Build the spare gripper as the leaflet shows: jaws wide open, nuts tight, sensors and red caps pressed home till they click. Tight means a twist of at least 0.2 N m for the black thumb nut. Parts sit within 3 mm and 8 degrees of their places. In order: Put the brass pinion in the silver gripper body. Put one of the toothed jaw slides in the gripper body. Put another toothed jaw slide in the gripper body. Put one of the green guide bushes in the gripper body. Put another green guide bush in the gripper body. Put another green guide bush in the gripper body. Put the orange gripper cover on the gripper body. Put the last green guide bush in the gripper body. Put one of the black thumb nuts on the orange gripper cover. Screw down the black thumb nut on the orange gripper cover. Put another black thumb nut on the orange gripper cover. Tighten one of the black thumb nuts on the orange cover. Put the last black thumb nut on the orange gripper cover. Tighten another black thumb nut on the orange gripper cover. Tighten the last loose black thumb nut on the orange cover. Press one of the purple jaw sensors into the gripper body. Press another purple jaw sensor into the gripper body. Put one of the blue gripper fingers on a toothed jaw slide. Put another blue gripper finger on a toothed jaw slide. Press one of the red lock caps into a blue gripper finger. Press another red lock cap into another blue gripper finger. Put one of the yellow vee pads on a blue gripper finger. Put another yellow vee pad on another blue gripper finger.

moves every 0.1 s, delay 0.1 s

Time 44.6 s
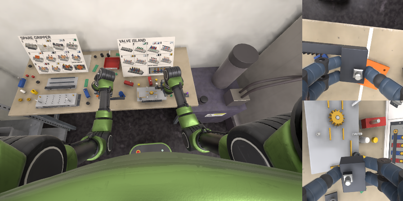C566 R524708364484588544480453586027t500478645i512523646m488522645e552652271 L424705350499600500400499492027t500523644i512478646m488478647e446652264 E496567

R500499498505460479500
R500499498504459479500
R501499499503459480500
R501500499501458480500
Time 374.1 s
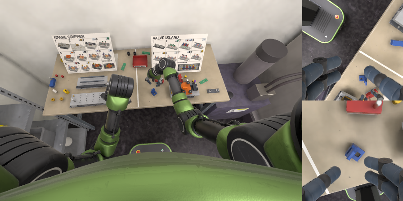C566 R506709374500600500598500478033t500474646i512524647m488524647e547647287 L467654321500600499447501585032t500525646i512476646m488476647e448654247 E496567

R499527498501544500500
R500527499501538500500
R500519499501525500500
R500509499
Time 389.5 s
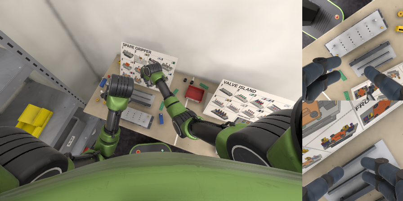C566 R494710377500600500563500423024t500479645i512520647m488520647e544647281 L467654321500600499447501585032t500525646i512476646m488476647e449654245 E496567

B552523550
B550521547
B546519543
B542518540
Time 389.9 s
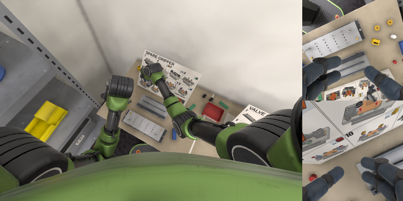C567 R494710377500600500563499423024t500479645i512520647m488520647e542647284 L467654321500600499447501585032t500525646i512476646m488476647e448654246 E496567

B538516536
B533513531
B527511526
B522509520
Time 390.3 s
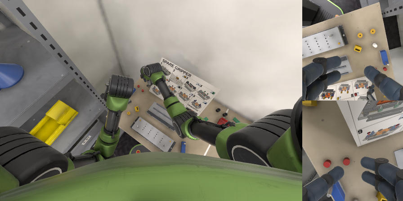C567 R495710376500600499563499423024t500479645i512520647m488520647e542647284 L467654320500600499447501585032t500525646i512476646m488476647e448654246 E496567

B516506514
B509503509
hold
hold
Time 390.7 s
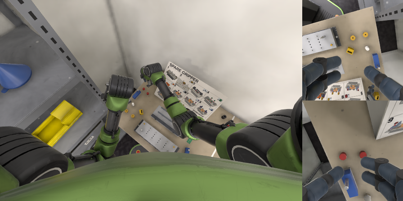C567 R495710376500600499563499423024t500479645i512520647m488520647e542647284 L467654320500600499447501585032t500525646i512476646m488476647e449654246 E496567

hold
hold
hold
hold
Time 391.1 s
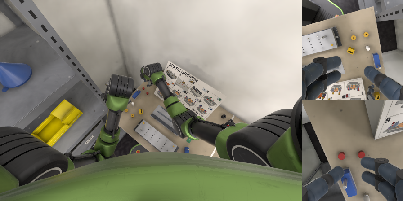C566 R494710378500600500563500423024t500479645i512520647m488520647e541647286 L467654322500600500447500585032t500525646i512476646m488476647e447654248 E496567

hold
hold
hold
hold
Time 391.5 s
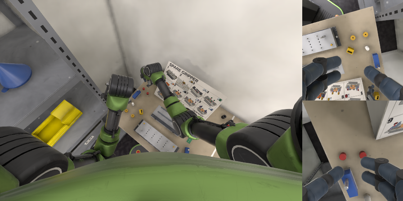C566 R494710377500600500563500423024t500479645i512520647m488520647e541647285 L467654321500600499447501585032t500525646i512476646m488476647e448654247 E496567

hold
hold
hold
E491499
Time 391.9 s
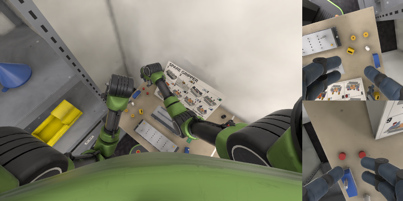C566 R494710377500600500563500423024t500479645i512520647m488520647e541647285 L467654321500600499447501585032t500525646i512476646m488476647e448654247 E496567

E467495
E434490
E401485
E379481
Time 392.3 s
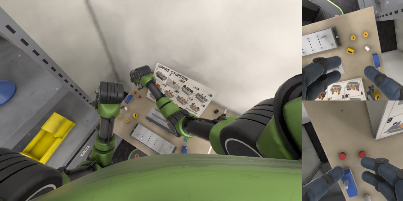C565 R471710373500600500576500435024t500479645i512520647m488520647e533647291 L453655314500600499433501575032t500525646i512476646m488476647e447655237 E486565

E370480
E378481
E400485
E434490
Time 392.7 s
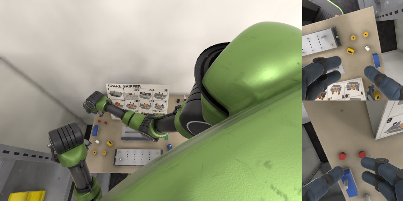C560 R399712331500600500599500488024t500479645i512520647m488520647e497649297 L418656272501600500403501525032t500525646i512476646m488476647e456656205 E452560

hold
hold
hold
hold
